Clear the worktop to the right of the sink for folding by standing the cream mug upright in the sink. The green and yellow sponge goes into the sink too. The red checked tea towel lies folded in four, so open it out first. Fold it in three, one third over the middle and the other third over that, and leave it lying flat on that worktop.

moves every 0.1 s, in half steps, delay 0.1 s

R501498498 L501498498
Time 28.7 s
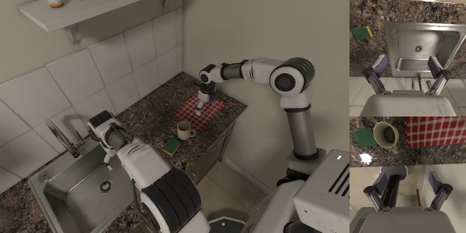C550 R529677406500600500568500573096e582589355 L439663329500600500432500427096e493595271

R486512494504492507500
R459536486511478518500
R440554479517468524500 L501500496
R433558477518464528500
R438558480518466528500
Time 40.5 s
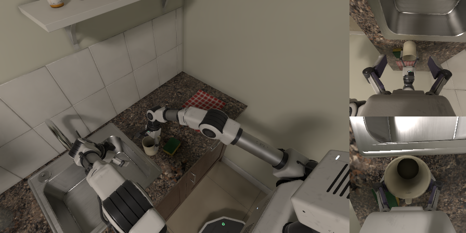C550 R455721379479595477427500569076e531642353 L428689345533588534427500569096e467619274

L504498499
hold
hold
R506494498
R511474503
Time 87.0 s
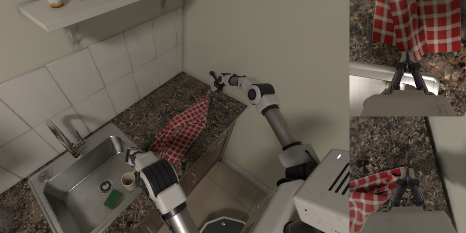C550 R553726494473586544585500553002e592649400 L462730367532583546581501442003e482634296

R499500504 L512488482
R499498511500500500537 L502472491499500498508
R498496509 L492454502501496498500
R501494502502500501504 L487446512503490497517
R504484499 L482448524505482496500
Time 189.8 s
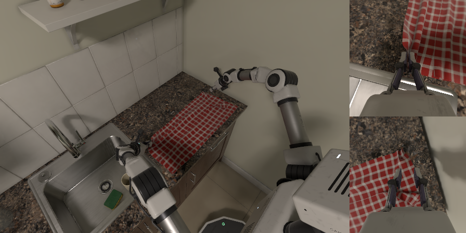C550 R558710481475585547586497551024e606625395 L452723382538567564586500449004e473644294

R557508422489512489500
R556512424489512491493
R551514430490512492500
R542512443492510494500
R529508461495506495500
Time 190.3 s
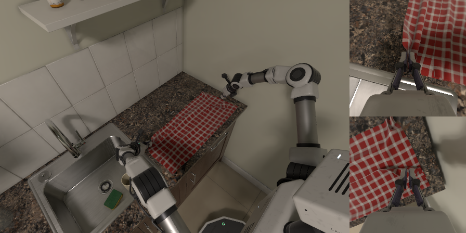C550 R571712463486590542590494543004e622619391 L452723382538567564586500449004e473645294

R514504477
hold
hold
R503498495
hold
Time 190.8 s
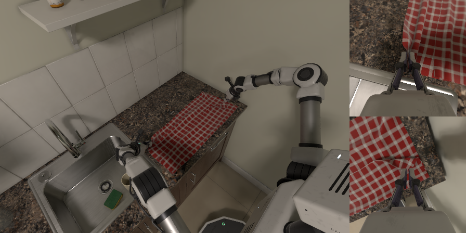C550 R575713459489591540591493541004e627619390 L452723382537567564586500449004e473645294

hold
hold
hold
R499496498
hold
hold
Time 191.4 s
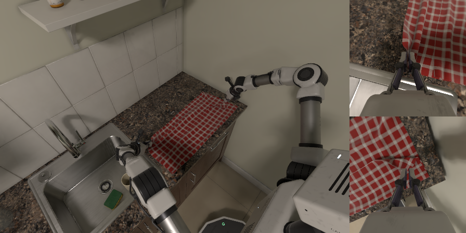C550 R575713459489591540591493541004e627619390 L452723382537567564586500449004e473645294

R501498496
hold
R500500494498502501500
R496514485487508499500
R489532474477514498500
R483542467470518498500
R480544466468518498500
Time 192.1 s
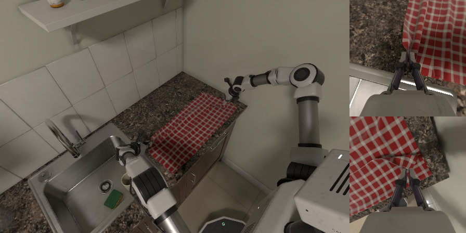C550 R574716457492594533593496537004e623619391 L452723382537567564586500450004e473645294

R484540473479512500500
R491536484490504501500
R495532491
R496528495
R492520508
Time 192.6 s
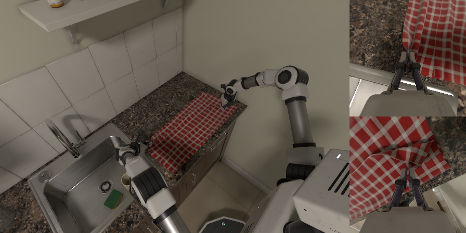C550 R570727452495598518596500529004e612623394 L452723382537567564586500450004e473644294

R489508526
R489500536
R488498541
R490498540
R490498540
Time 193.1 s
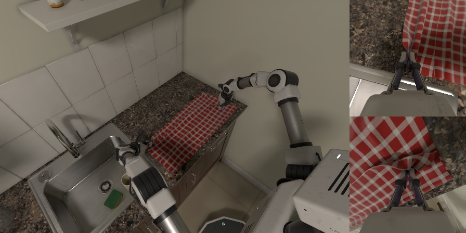C550 R568730459494598518596500529004e605628396 L452723382537567564586500450004e473644294

R490496540
R489496542
R489494542506498500500
R488494541511498503500
R490492540514496505500
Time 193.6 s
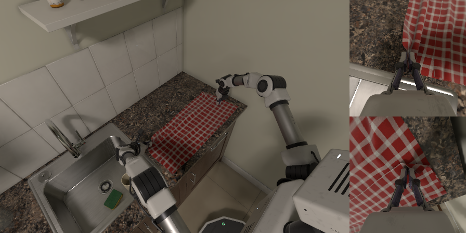C550 R565730470494598518596500529004e597636398 L452723382537567564586500450004e473644294

R492488539514494505506
R494474531514490505500
R493460519514486505516
R492448508514482505500
R490442503514480506520
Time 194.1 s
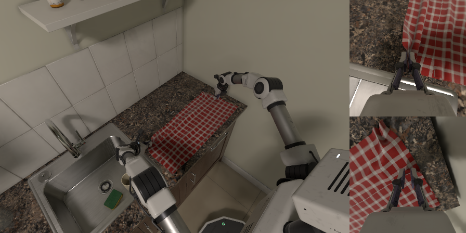C550 R562725480488595529593500538022e597636398 L452723382537567564586500449004e473644294

R490442501515478508500
R489448499515478508500
R491464498512482505500
R495478497507490504500
R497488497
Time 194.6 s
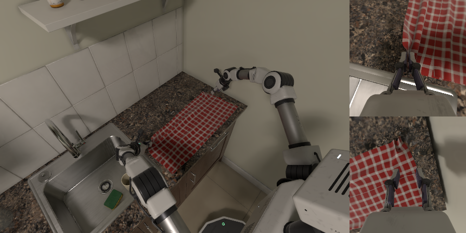C550 R559713481477590537585500553040e603629396 L452723382537567564586500449004e473644294

hold
R501496496500498500500
hold
R501498496
hold
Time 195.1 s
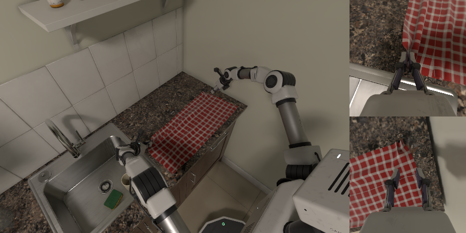C550 R559712481476590537584500555040e604629396 L452723382537567564586500449004e473644294

R493500504502500501500
R475504521508496506500
R460510536513492509500
R456516543515490510500
R459518540515490510497
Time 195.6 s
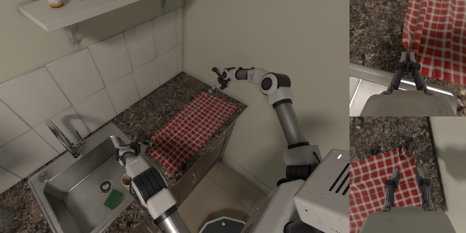C550 R555714486472587540582501557040e599633397 L452723382537567564586500450004e473644294

R463520533515490508500
R470522527513492509497
R473524522510494508500
R480520516508496506500
R486512510507496504500
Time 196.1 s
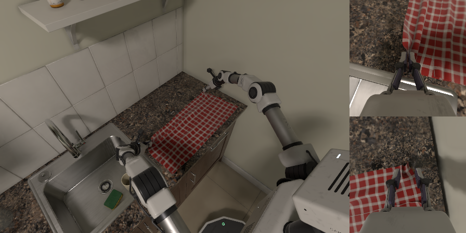C550 R546720495463581546578500563036e591647400 L452723382537567564586500450004e474644294

R493504504
hold
R501496496501500502500
hold
hold
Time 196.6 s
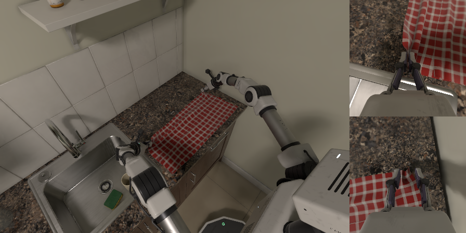C550 R544722497461579547577500564036e589651400 L452723382537567564586500449004e473644294

R495504504509506504487
R488512510517510508500
R490520507514510506500
R496522501
R501520498
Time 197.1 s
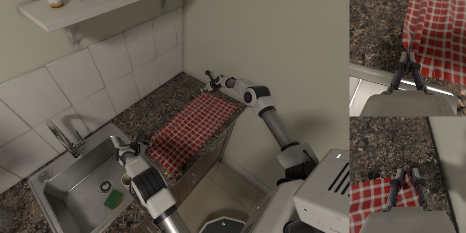C550 R542725499460574555580498560023e588653400 L452723382537567564586500449004e473644294

R503518495
R503516495
R501512496
R500506494
R500502494500500500490
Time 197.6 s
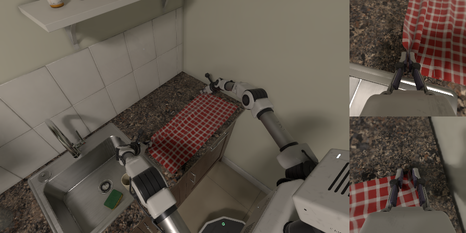C550 R542730500461573555580498560023e587657401 L452723382537567564586500449004e473644294

hold
R498502494500500500490
R498502494500500500493
R498504494500500500495
hold
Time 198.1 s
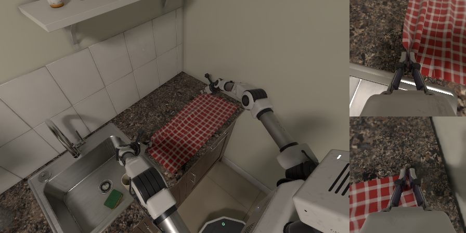C550 R541730499460573555580499560005e587657401 L452723382537567564586500449004e473644294

hold
hold
R502490493 L503496495500502500500
R506478492499502498500 L504492493
R510468493502504499500 L506490492500502500500
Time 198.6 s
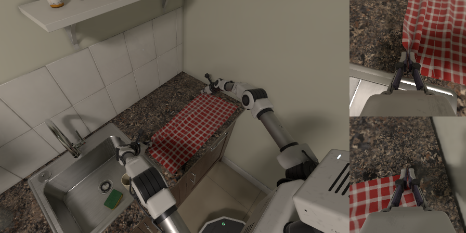C550 R541730499460573555580499560003e587656401 L452723382538567564586500449004e473644294

R515462487501504498500 L508488490
R523456479500506492500 L512484484503504503500
R532450473496508487500 L517480479507504504500
R538448467495510483500 L522478475510506506500
R545448461495512481500 L524476473510506506500
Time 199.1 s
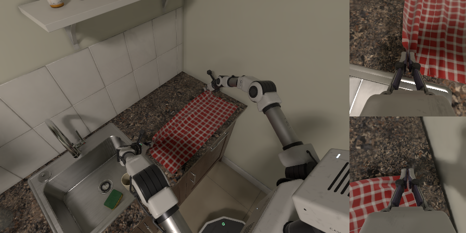C550 R547720495468576557583494556003e591644399 L455720379538566565585503447004e475639293

R550454455497512482500 L530476467510506506500
R553462450500510485500 L535480461510508508500
R555472445501510487500 L540484458512510507500
R556482441501510489500 L542490455512510507500
R556494441503510489500 L542498455515510508500
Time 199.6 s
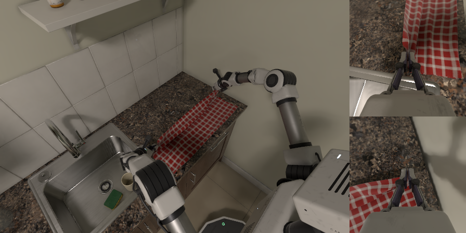C550 R561710483483579559586483548003e606624394 L464715369538561569580515442004e481625291

R555504443506510490500 L542506455515512508500
R550514449506510492500 L537512461513510509500
R544522455509510493500 L532516466508510508500
R537528461509508495500 L527518472506508507500
R530528467508506498500 L523516477504506505500
